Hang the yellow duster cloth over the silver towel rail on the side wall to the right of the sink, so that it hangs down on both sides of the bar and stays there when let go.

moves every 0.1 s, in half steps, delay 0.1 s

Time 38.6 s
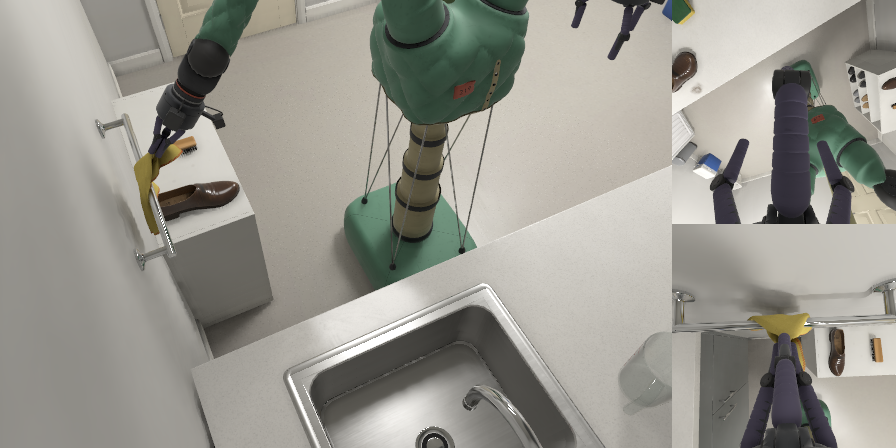C555 R398713452443578473428468562004e484615519 L620660470500600500410500457102e636591556

R449470480
R463514486
R479546494
R502564504
R521568512500500500500
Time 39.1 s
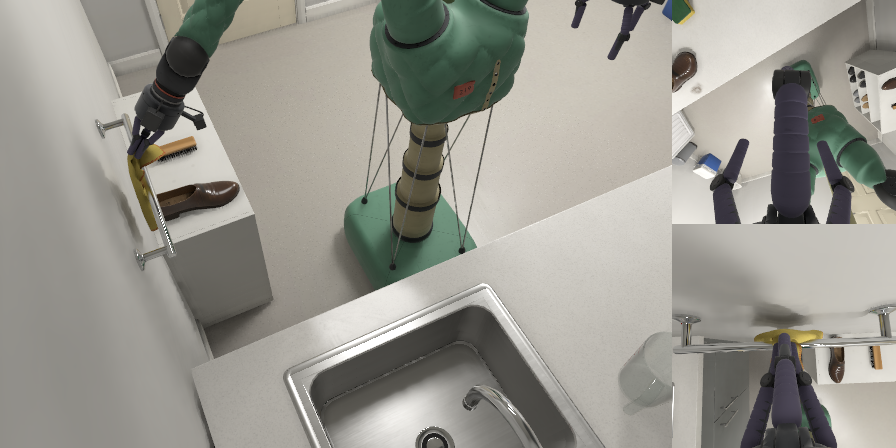C555 R392716449442577473428468562004e480619516 L619660469500600500410500457102e636591556

R541564522
R554558528501500498500
R559560529501500496500
R556564526
R544572522502500494500
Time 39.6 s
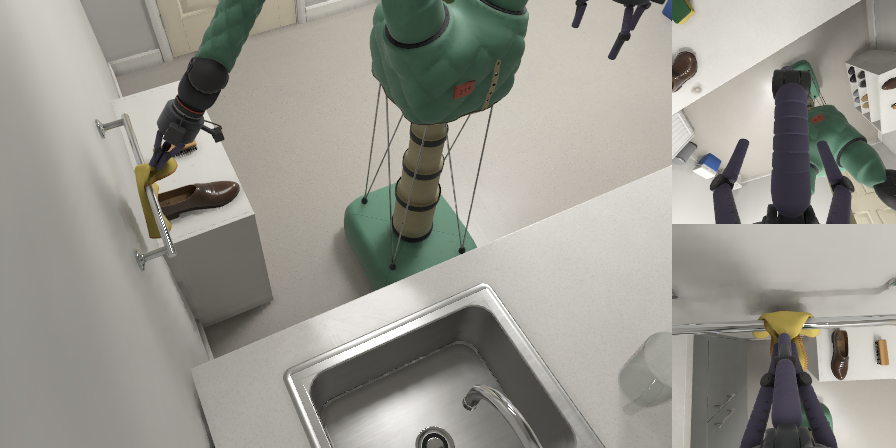C555 R401729453443578473428469562004e483626518 L620660470500600500410500457102e636591556

R529578515502500494500
R508578506502500494500
R490576500502500494500
R473568492502500494500
R464558487
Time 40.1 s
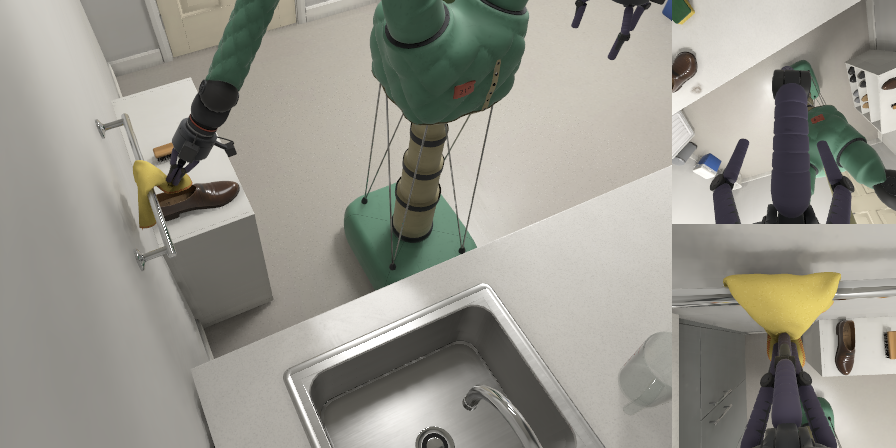C555 R402744454447581475427471561004e480635515 L620660469500600500410500457102e636591556

R467546487502500497500
R473530492501500498500
R485514496
hold
hold
